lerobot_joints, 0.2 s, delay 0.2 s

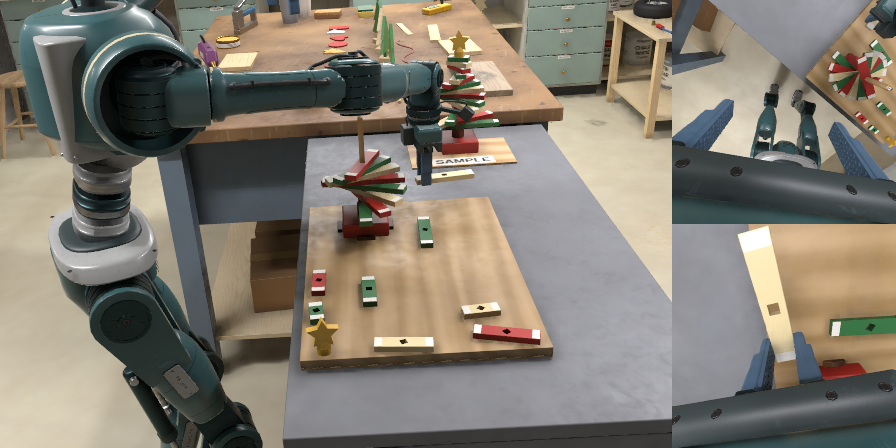R joints 86 13 -103 54 -85 76 59, 590 -109 88, 0 0 -100, -32 -95 0, 23. L joints 114 30 -75 94 -65 113 -107, 401 112 430, 0 0 -100, 0 -100 0, 110. Torso joints 460. Base. Camera -139 -1273 708, 36 81 -47, 90 -44 -7
{"right_j1.pos": 85.7, "right_j2.pos": 13.4, "right_j3.pos": -103.2, "right_j4.pos": 53.7, "right_j5.pos": -84.8, "right_j6.pos": 76.3, "right_j7.pos": 58.7, "right_grip.pos": 21, "left_j1.pos": 113.6, "left_j2.pos": 29.7, "left_j3.pos": -75.1, "left_j4.pos": 94.5, "left_j5.pos": -65.5, "left_j6.pos": 113.5, "left_j7.pos": -107.2, "left_grip.pos": 100, "t1.pos": 459.7, "forward.pos": 0.0, "left.pos": 0.0, "turn_left.pos": 0.0}

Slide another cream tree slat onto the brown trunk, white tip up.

{"right_j1.pos": 90.9, "right_j2.pos": 18.9, "right_j3.pos": -102.1, "right_j4.pos": 64.2, "right_j5.pos": -83.7, "right_j6.pos": 80.0, "right_j7.pos": 46.2, "right_grip.pos": 12, "left_j1.pos": 113.5, "left_j2.pos": 29.7, "left_j3.pos": -75.0, "left_j4.pos": 94.6, "left_j5.pos": -65.5, "left_j6.pos": 113.5, "left_j7.pos": -107.2, "left_grip.pos": 100, "t1.pos": 460.0, "forward.pos": 0.0, "left.pos": 0.0, "turn_left.pos": 0.0}
